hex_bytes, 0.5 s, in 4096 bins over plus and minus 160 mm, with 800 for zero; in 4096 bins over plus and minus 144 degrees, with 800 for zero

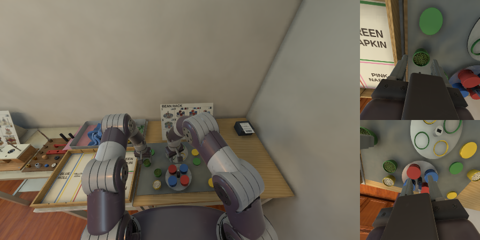R -31 713 407, 0 100 0, 85 1 53, 41. L -233 793 440, 0 100 0, 100 0 -3, 62. Base. Camera 862, 0 69 72, 100 0 0

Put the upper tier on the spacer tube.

C4BB13AA47FD7FF8D79198087FD805800800800560800800800
